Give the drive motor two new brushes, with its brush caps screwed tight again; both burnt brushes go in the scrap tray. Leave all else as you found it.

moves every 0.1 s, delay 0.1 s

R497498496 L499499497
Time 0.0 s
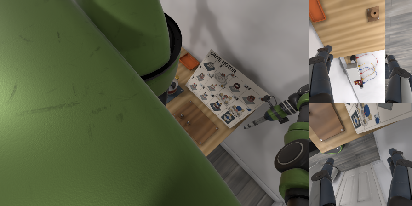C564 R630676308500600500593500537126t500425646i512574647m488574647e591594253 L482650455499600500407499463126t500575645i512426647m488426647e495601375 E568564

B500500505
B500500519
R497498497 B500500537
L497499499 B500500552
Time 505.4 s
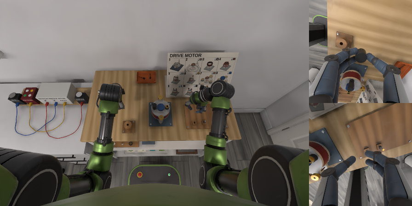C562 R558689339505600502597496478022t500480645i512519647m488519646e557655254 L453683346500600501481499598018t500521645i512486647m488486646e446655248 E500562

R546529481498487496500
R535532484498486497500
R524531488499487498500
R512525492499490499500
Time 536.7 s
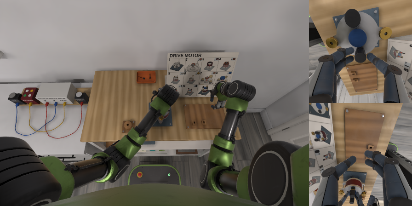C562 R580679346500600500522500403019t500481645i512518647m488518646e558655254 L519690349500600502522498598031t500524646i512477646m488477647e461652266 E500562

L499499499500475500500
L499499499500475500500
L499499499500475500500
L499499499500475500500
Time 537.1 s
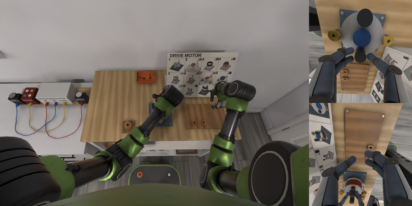C562 R580679346500600500522500403019t500481645i512518647m488518646e558655254 L518690348500600502490498600031t500524646i512477646m488477647e464651268 E500562

L499499499501475500500
L499499499501475500500
L498499498500475500500
L499499499500475500500
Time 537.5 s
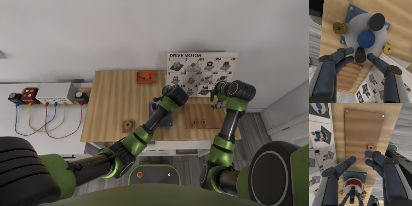C562 R580679346500600500522500403019t500481645i512518647m488518646e558655254 L519690348499600503466497594031t500524646i512477646m488477647e467650269 E500562

L499499499500475500500
L499500499500475500500
L499499499500475500500
L498500499500475500500
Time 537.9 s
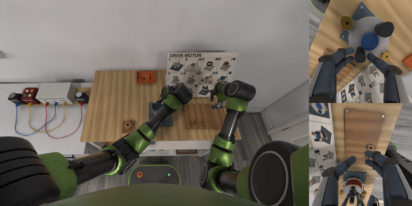C562 R580679346500600500522500403019t500481645i512518647m488518646e558655254 L519690348499600502437498578031t500524646i512477646m488477647e471648273 E500562

L499499499500476500500
L499500499500479500500
L499500499500484500500
L499499499500490500500
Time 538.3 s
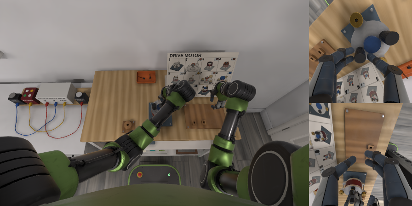C562 R580679346500600500522500403019t500481645i512518647m488518646e558655254 L519690348499600502419498558031t500524646i512477646m488477647e474646276 E500562

hold
L499499499
hold
hold
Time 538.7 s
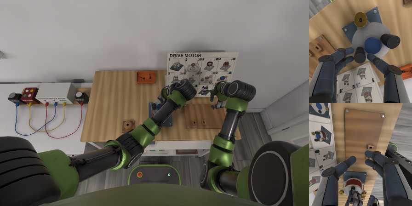C562 R580679346500600500522500403019t500481645i512518647m488518646e558655254 L519690348498600502415498553031t500524646i512477646m488477647e474646277 E500562

Lt500495500i500504500m500505500
hold
Lt500495500i500504500m500505500
Lt500495500i500504500m500505500
Lt500499500i500504500m500505500
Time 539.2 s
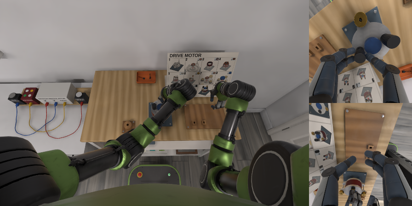C562 R580679346500600500522500403019t500481645i512518647m488518646e558655254 L519690348498600502415498553023t500520646i512480646m488481647e474646277 E500562

Li500504501m500501500
Lt500500499i500505500
Li500505500m500500499
Lt500495498i500502498m500505498
Lt500491497i500504498m500508498
Lm500507498
Li500505498m500507498
Lt500491498m500508498
L499499499500503500500i500506498
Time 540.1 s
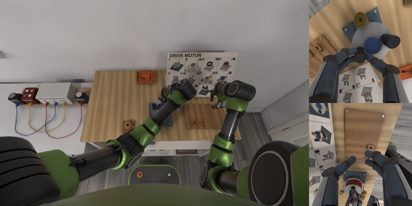C562 R580679346500600500522500403019t500481645i512518647m488518646e558655253 L519690348498600502415498553019t500519645i512484646m488482647e474646277 E500562

L499499499500508500500
L499499498500514500500t500491497
L499499498500520500500m500509497
L499499498500523500500
